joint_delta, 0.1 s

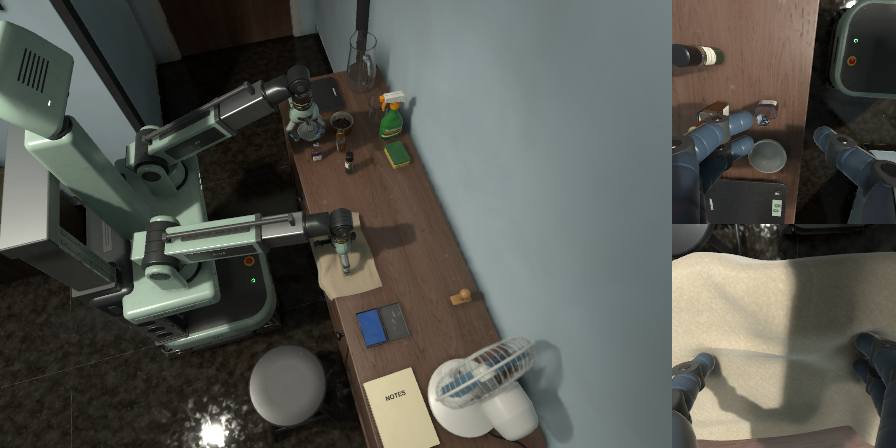R joints 10 97 98 2 -97 -100, 557 -251 820, 0 3 -100, -1 100 3, 119, tips 0 -69 145, 12 67 147, -12 67 146. L joints -7 116 127 0 -114 7, 545 114 994, 2 0 -100, -100 0 -2, 51, tips 0 34 146, 12 -33 146, -12 -33 146. Torso joints 492. Camera 397 -777 2134, 12 43 -89, 96 -27 0

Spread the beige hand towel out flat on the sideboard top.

R495495499487504501485t500502500i500494502m500493501 L500500500500500500501t500500500m500500500
